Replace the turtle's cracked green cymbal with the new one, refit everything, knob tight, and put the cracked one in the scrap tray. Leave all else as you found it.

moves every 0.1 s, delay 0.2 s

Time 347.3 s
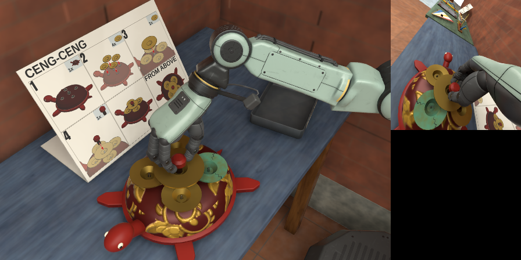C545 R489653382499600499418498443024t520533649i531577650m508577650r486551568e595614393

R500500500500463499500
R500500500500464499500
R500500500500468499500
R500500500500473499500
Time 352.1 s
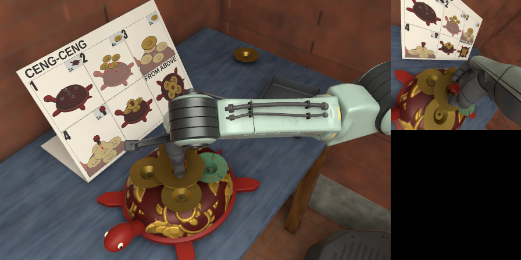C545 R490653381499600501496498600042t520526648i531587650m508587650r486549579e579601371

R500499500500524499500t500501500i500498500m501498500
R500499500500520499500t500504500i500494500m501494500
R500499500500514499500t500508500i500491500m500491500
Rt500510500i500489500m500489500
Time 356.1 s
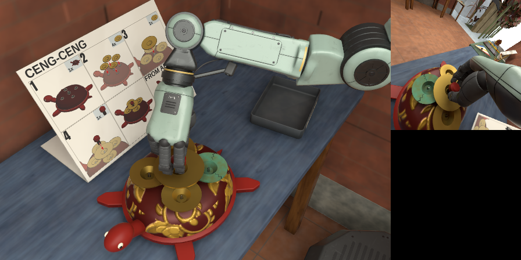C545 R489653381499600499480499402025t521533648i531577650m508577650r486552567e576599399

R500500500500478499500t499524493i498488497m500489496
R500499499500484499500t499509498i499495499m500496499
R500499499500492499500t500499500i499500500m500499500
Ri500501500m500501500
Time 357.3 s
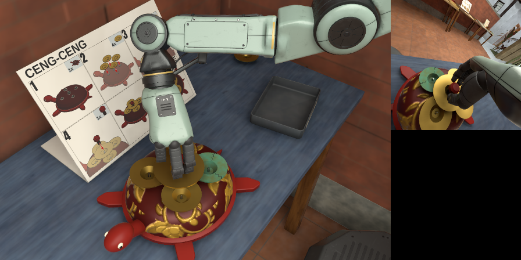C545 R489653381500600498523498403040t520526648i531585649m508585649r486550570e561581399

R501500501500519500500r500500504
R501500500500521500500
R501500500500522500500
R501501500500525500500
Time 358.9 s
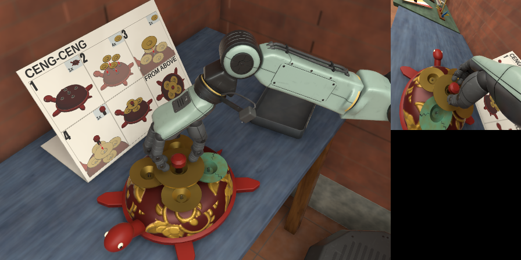C545 R489653382499600499401498483043t519525649i531587650m508587650r486549580e602617389

R500501499501533500500
R500501499501533499500
R500500499501534499500
R500501499501535499500
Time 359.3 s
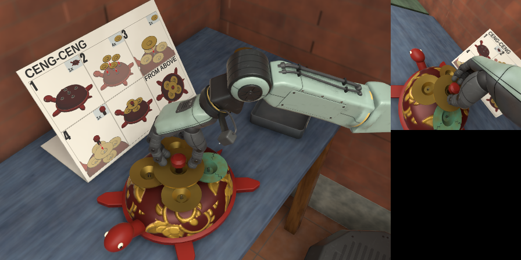C545 R490653382498600499405498532043t519525649i531587650m508587650r486549580e603618384

R500500499501536499500
R500500500501537499500
R500500500501538499500
R500500499501538499500
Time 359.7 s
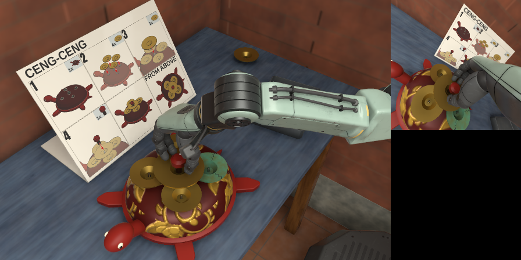C545 R490653381498600500435499576043t519525649i531587650m508587650r486549580e596614378

R499499500501537498500
R500499500500534498500
R500499500500529499500
R500499500500526499500
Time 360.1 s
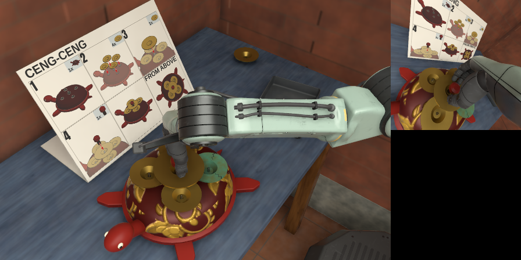C545 R490653381498600501487499599043t519525649i531587650m508587650r486549580e581603372

R500499500500525499500
R501499500500523499500t500504500i500496500m500496500
R500499500500518499500t500507500i500492500m500493500
R500499500500511499500t500510500i500490500m500490500
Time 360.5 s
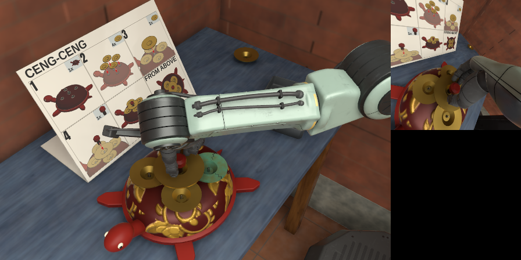C545 R489653381499600502529499596043t519525649i531587650m508587650r486549580e568589370

R501499500500505500500t500511500i500494500
Rt500499500i499494500m500494500
Rt501509497i499494498m500495497r500500499
Rt502521493i498489496m500490495r500500496
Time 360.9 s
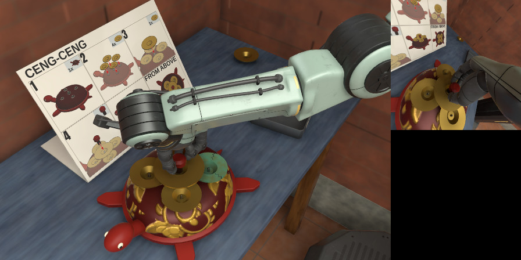C545 R489653381500600502546498589028t519532649i531579651m508579651r486549580e562580369

Rt503534488i498485494m499486493
R500499500500496500500m499487495r500500496
R500499500500488500500i498485495r500500497
R500499500500481500500r500500497
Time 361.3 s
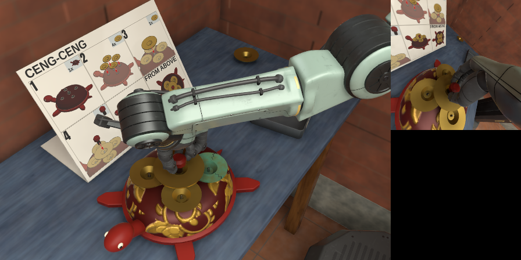C545 R490653381500600502546498589025t520533648i531577650m508577649r486549576e562580369

R500499501500479500500m500486494r500501497
R501499501500479500500r500501497
R500499501500475500500
R500499500500470500500r500501497
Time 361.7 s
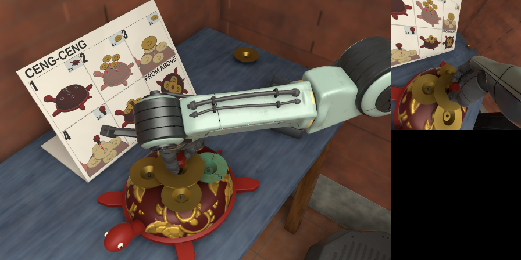C545 R490653381500600502523498597024t520534648i532577650m507577649r486549573e570591370

R500499500500467501500
R500499501500464501500
R500499501500461501500r500501498
R500499501500461501500
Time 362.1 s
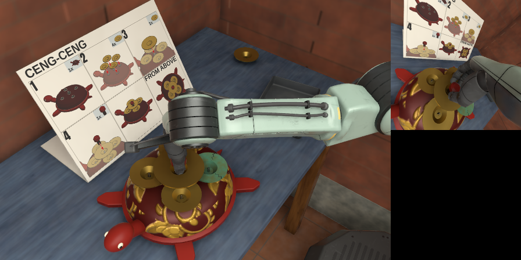C545 R490653381500600501480499598024t520534648i532577650m508577649r486550569e582604372

R500499501499462500500
R500499501499463500500
R500499500500465501500
R500499500500466501500
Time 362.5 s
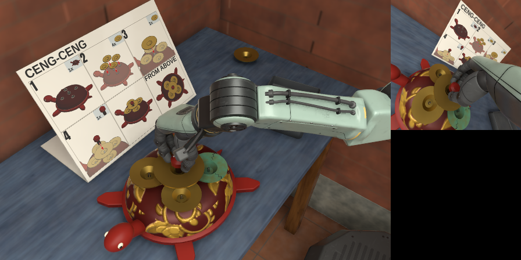C545 R490653381500600501429499571024t520534648i532577650m508577649r486551567e596614378

R500499500499466500500
R499499500499467500500
R499499500499468500500
R499499500498468500500
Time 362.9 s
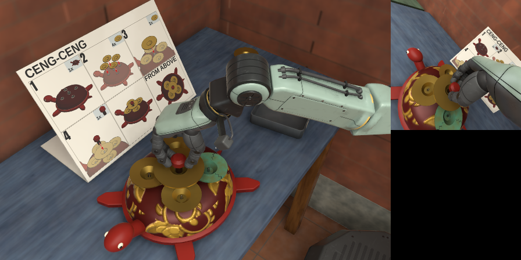C545 R490653381499600501403499525024t520534648i532577650m508577649r486551567e603618384

R499499500498467500500
R499499500499467500500
R499499500499467500500
R499499500499466499500
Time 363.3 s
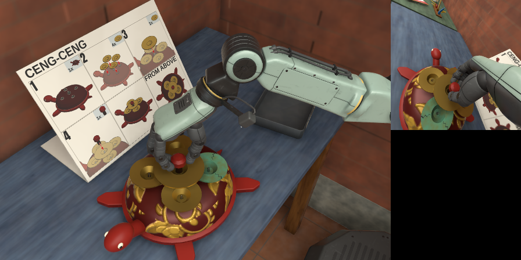C545 R489653382498600500403498476024t520534648i532577650m508577649r486551567e601617390

R499499500499464499500
R500499500499463499500
R500499500499463499500
R499500499499464499500
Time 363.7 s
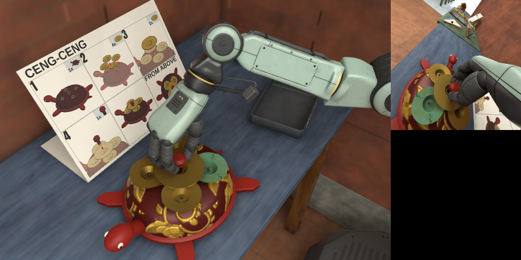C545 R489653382499600500428499431024t520534648i532577650m508577649r486551567e592612395

R500500499499464499500
R500499499500468499500
R500499499500473499500
R500499499500476499500
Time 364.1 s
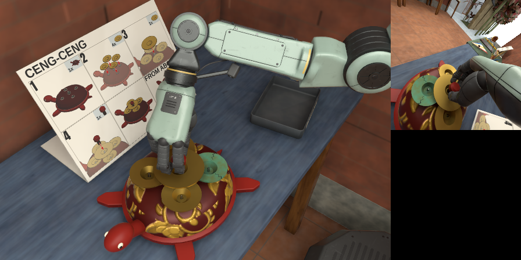C545 R489653382499600499475498403024t520534648i532577650m508577649r486551567e577600399

R500499499500477499500
R500499499500482499500t500516496i498492498m500493498
R500499499500489499500t500499500i500499500m500499500
R500499500500495499500i500501500m500501500
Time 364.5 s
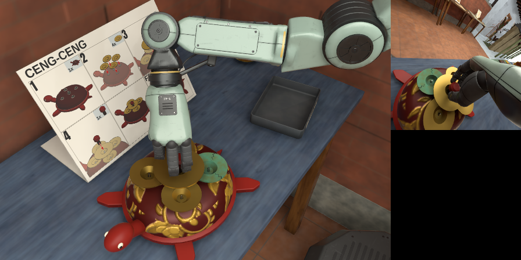C545 R489653381499600499514499401024t520534648i532577650m508577649r486551567e565587399

hold
R501500500t500500499i500501500m500501500
Ri500501500m500501500
Rt500496500i500505500m500505500r500500501
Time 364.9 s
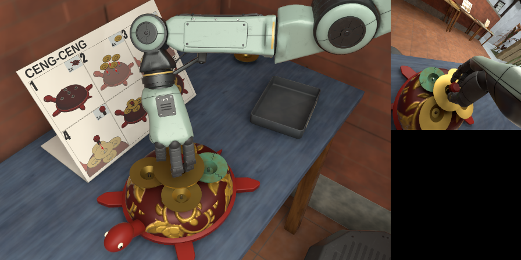C545 R489653381501600499524498403028t521531649i532578650m507578650r486551567e561580399

Rt499493500i499508500m500509500r500498506
Rm501508500r500499506
Rt499497500i499504500m501504500r500499506
R499500500500505500500r500499506
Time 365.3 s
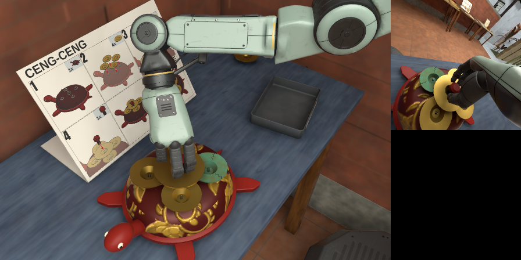C545 R489653381501600499524498403036t520528648i532583650m507583650r486551569e561581399

R499500500500514500500t500501500r500499506
R501500500500520500500
R502500500500522500500
R501500500500522500500
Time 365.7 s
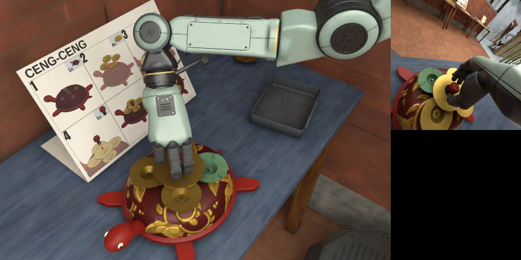C545 R488653381501600499514499401043t520525648i531586650m508587650r486549577e564585399

R500500500500525500500
R500501500500531500500
R500501500500535501500
R501500500500536501500
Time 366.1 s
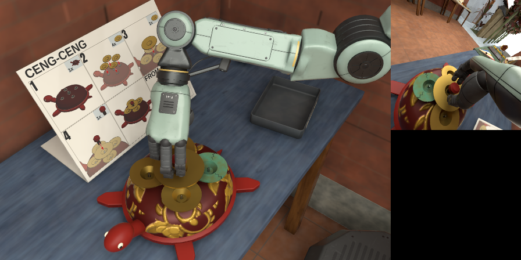C545 R489653381501600499479499402043t520525648i531586650m508587650r486549579e575598399

R501500499500536501500
R500501499500536500500
R500501499500536500500
R500500500500534501500
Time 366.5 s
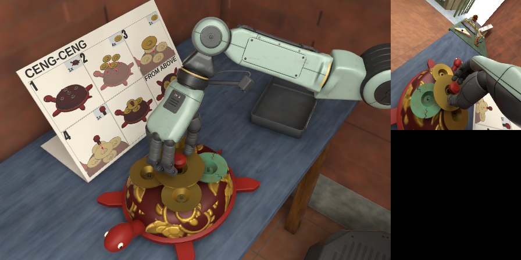C545 R489653382499600499431499427043t520525648i531586650m508587650r486549579e590610395

R500500500501533501500
R500500500501533500500
R500501500501532500500
R499501500501532500500
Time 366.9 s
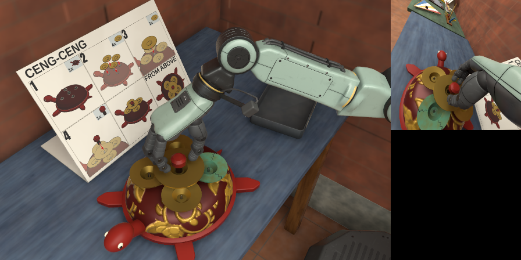C545 R489653382499600498404498472043t520525648i531586650m508587650r486549579e600617390

R500501499501532500500
R500500499501532500500
R500500500501533499500
R500500500501534499500
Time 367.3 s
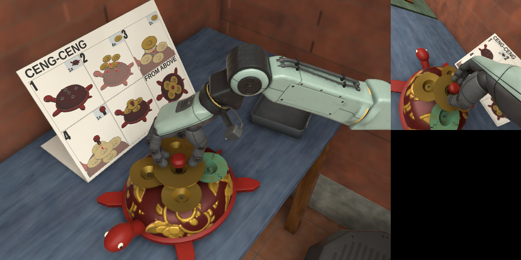C545 R490653382498600499402498521043t520525648i531586650m508587650r486549579e603618385

R500501499501535499500
R499501499501537499500
R499500499501538499500
R500499500501538499500
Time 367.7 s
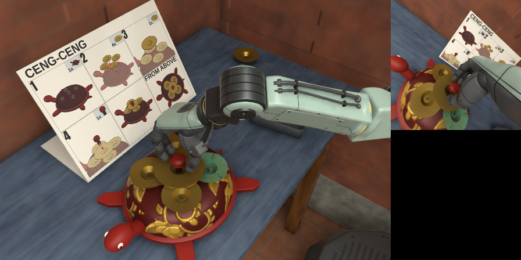C545 R490653382498600500426499567043t520525648i531587650m508587650r486549579e598615379

R500499500501538499500
R500500500501537498500
R500499500501533498500
R500499499500528499500
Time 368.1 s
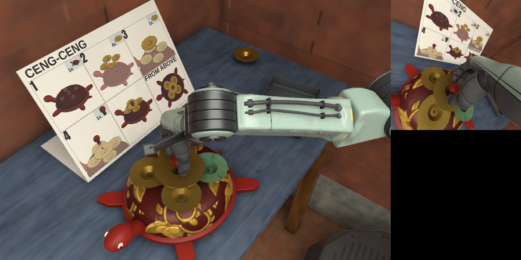C545 R490653381498600501474499597043t520525648i531587650m508587650r486549579e585606373

R500499499500526499500
R500499500500525499500
R500498500500522499500t500503500i499497500m500497500
R500499500500517499500t500506500i499493500m500493500
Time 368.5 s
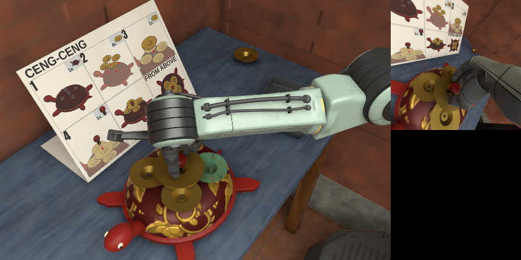C545 R490653381499600502520499598043t520525648i531587650m508587650r486549579e571593370

R500499500500511500500t500509500i500490500m500490500
R501499500499505500500t500510500i500489500m500489500
Rt500509500i500495500m500495500
R500500500t500504499i499498499m500498499
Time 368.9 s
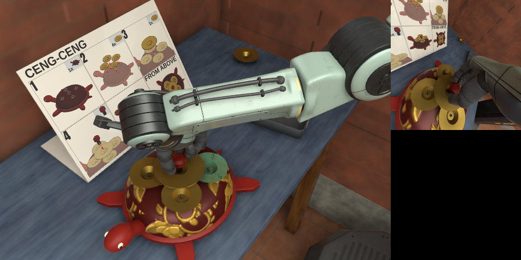C545 R489653381500600502545498589031t520530648i531580650m508581650r486549579e562581369

Rt501516495i498493497m499494496r500500497
Rt502527490i498487495m499488494
R500500500500495500500t503529490i498485495m499486494r500500496
R500499501500487500500t503529490i498483495m499485494r500500497
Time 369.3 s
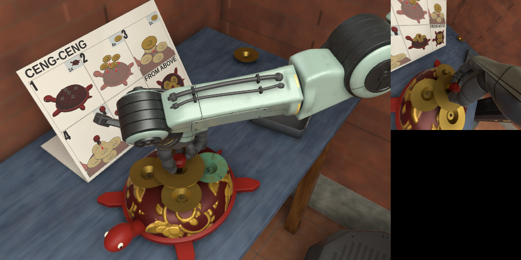C545 R489653381500600501546499589027t520533649i531578650m508579650r486549579e562580369

R500499501500481500500r500500497
R501499501501480500500t503529490r500500497
R501499501501480500500r500501497
R500499500500476500500
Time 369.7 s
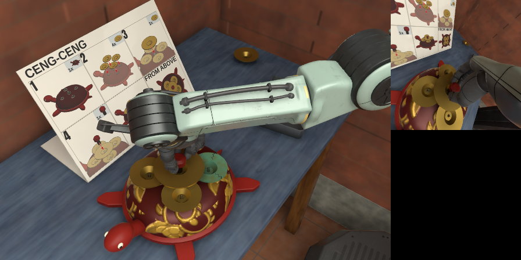C545 R489653381500600501530499595025t520534648i531577650m507577649r486549574e567588370

R500499500500470501500m500487495r500501497
R501499501500466501500
R500500501500464501500r500501497
R500500501500462500500
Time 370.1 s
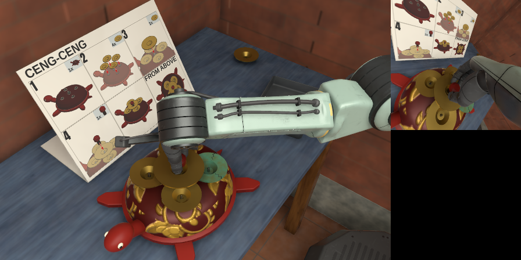C545 R490653381500600501493499600024t520534648i531577650m507577649r486550571e579601371

R500500501500461500500
R500500501500462501500
R500500501500463501500
R500500500499464500500
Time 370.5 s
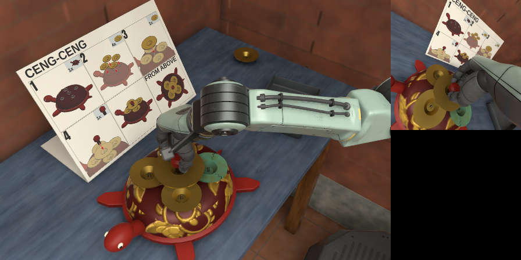C545 R490653381500600501440499580024t521533648i531577650m507577649r486551568e593612377

R500500500499466500500t501530489r500501499
R500500501499467501500
R500500501499467501500
R499500501499467500500
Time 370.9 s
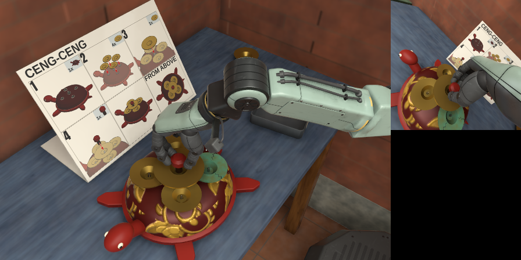C545 R490653381499600501407499537024t521534648i531577650m507577649r486551568e602617383

R499500500499468500500
R499500500499468500500
R499500501499467500500
R499500501499466499500
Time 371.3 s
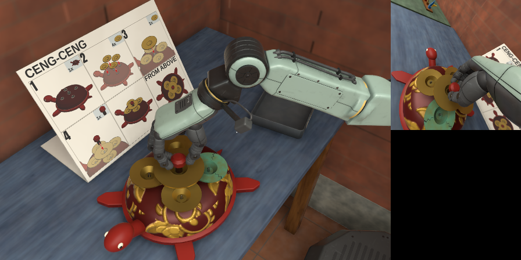C545 R490653382498600500401498488024t521534648i531577650m507577649r486552567e602617388

R499500500499466499500t500529490m501487495
R499500500499465499500
R499500500499464499500
R499500500499463499500
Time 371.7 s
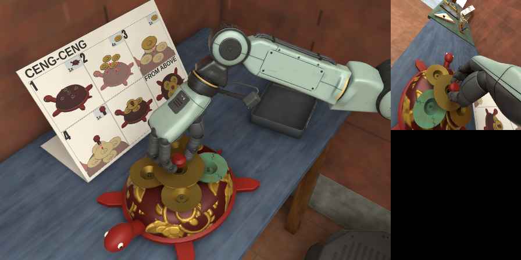C545 R489653382498600500419499441024t521534648i531577650m507577649r486552567e595613393

R499501500499463499500
R500501500499464499500
R500500500499469499500
R500500500500474498500
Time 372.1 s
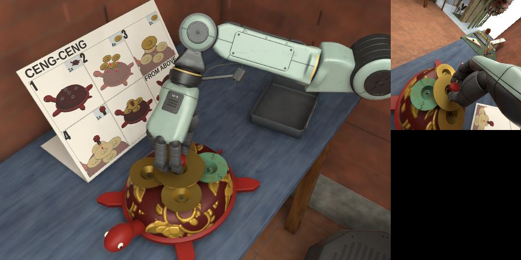C545 R489653382499600499463499407024t520534648i531577650m508577649r486552567e581603398

R500501499500477498500
R499501500500477499500
R500500500500481499500t500517495i498491497m500493497
R500500499500489499500t500501500i500499500m500499500
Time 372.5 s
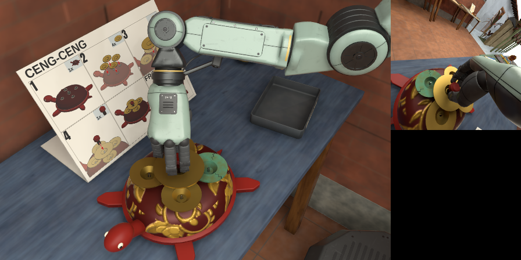C545 R489653381500600498504498400024t520534648i531577650m508577649r486552567e568590399

R500500499500495499500t500499500i500501500m500501500
hold
Rt499500500i500501500m500501500
R500500500500500500500i500501500m500501500
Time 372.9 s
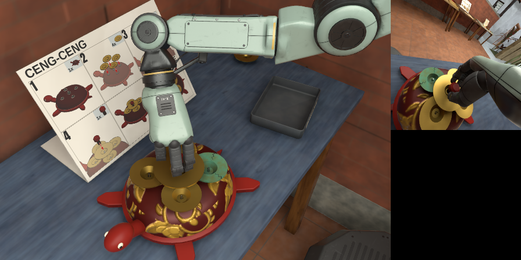C545 R489653381500600498523498403027t521532649i532578650m508578650r486552567e561581399

Rt500497500i500505500m500504500
Rt499493500i499509500m500509500r500498505
Ri499507500m500507500r500497508
Rt499497500r500497509
Rr500499507
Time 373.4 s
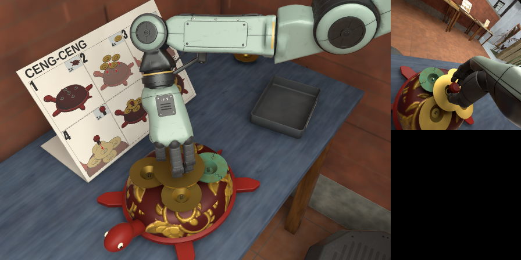C545 R489653381501600498524498403036t520528649i532583650m508583650r486551568e561581399

R500500500500504500500t500501500r500500505
R500500500500513500500r500500503
R501500500500520500500
R501500500500522500500
